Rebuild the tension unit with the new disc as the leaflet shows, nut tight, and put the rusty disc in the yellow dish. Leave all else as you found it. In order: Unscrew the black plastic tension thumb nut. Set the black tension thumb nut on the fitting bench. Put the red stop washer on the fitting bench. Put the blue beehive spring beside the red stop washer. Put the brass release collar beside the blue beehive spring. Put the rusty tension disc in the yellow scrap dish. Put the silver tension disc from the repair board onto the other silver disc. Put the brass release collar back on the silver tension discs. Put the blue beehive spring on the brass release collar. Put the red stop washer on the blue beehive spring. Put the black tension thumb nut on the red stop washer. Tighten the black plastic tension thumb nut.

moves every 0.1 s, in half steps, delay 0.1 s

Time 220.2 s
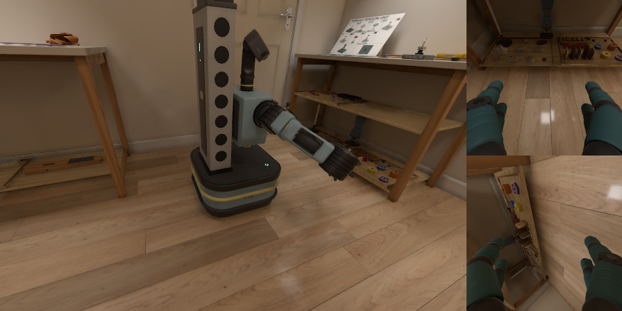C529 R654637475559557557436576489112t518436631i519565631m481565631r481436631e587574383 L607606581576557531538500407112t519566631i519434631m481434631r481566631e504565610

R495544507538526525500
R495542507538526525500
R493542507540526525500
R491542509540526525500e446582520
R489542510540526525500e441582527
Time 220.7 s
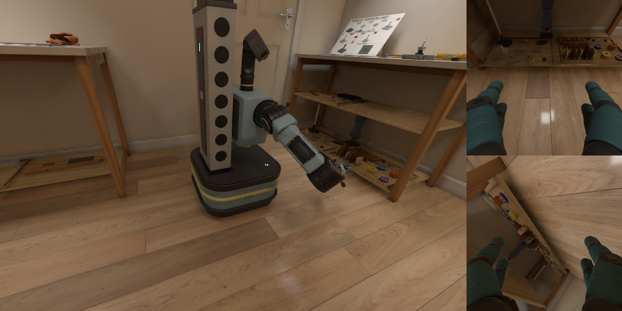C529 R653645477559552562425563519112t518436631i519565631m481565631r481436631e580588385 L607606581576557531538500407112t519566631i519434631m481434631r481566631e504565610

R491540509538526525500e440580531
R491538509538526525500
R493536509538526525500e441568539
R492536511538526525500
R492534511538526525500e444560545
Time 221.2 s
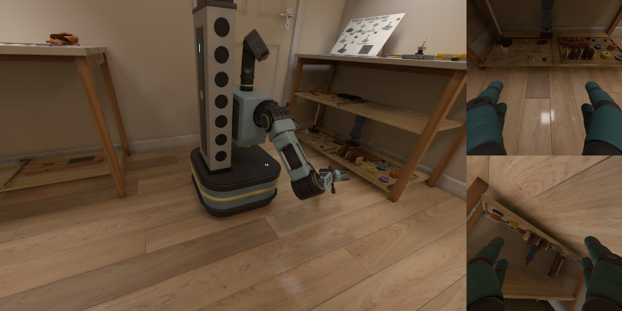C529 R652653479561546564421541545112t518436631i519565631m481565631r481436631e569603390 L607606581576557531538500407112t519566631i519434631m481434631r481566631e504565610

R489534510540526523500
R489532510540526523500
R489528510540526525500
R492526511536524523500
R491524509527518518500
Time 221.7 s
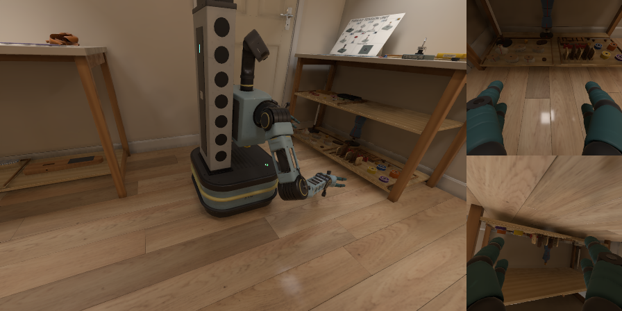C529 R650659481565539565426514566112t518436631i519565631m481565631r481436631e560612397 L607606581576557531538500407112t519566631i519434631m481434631r481566631e504565610

R491524509
R491522509
R491520509
R493518509
R493516507
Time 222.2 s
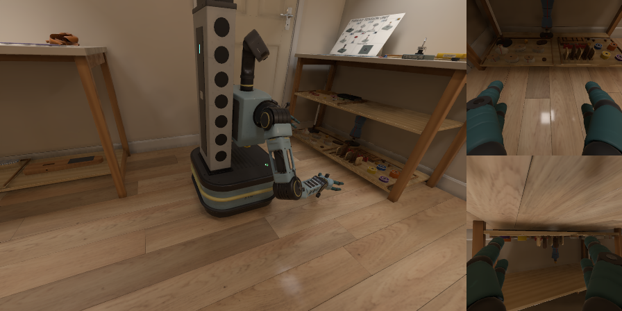C529 R649664483567537564431500572112t518436631i519565631m481565631r481436631e557615401 L607606581576557531538500407112t519566631i519434631m481434631r481566631e504565610

hold
hold
hold
hold
hold
B500500496
